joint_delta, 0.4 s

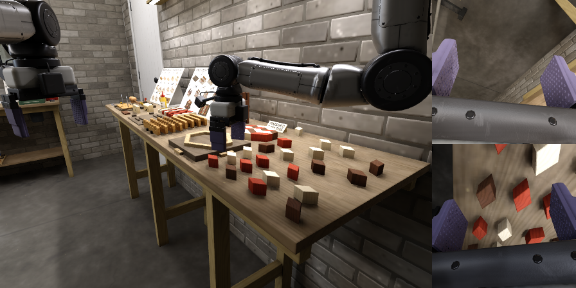R joints -12 3 -6 112 1 -99 3, 315 -211 88, 0 0 -100, 6 -100 0, 94. L joints 39 19 -54 85 41 -96 48, 517 106 178, 0 0 -100, 0 -100 0, 94. Torso joints 775. Base. Camera 0 294 274, 55 -78 -31, -82 -57 -3

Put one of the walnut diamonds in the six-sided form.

R471481471466469559521455 L500500500499500500500500
